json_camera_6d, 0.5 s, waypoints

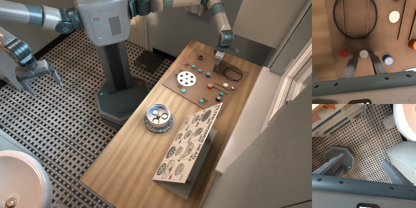R -556 -77 1057, 1 54 84, -94 30 -18, 128. L 413 -250 1424, 1 55 84, -46 75 -48, 42. Base. Camera 1088, -1 -55 -84
{"right": {"position": [-0.556, -0.077, 1.057], "rotation": [0.347, 0.784, -0.514, -0.938, 0.297, -0.181], "gripper": 0.128}, "left": {"position": [0.413, -0.250, 1.424], "rotation": [0.888, 0.380, -0.258, -0.459, 0.746, -0.483], "gripper": 0.042}, "base": [0.000, 0.000, 0.000]}

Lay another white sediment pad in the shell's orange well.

{"right": {"position": [-0.556, -0.077, 1.057], "rotation": [0.347, 0.784, -0.515, -0.938, 0.297, -0.180], "gripper": 0.128}, "left": {"position": [0.414, -0.248, 1.429], "rotation": [0.888, 0.380, -0.257, -0.459, 0.746, -0.482], "gripper": 0.020}, "base": [0.000, 0.000, 0.000]}
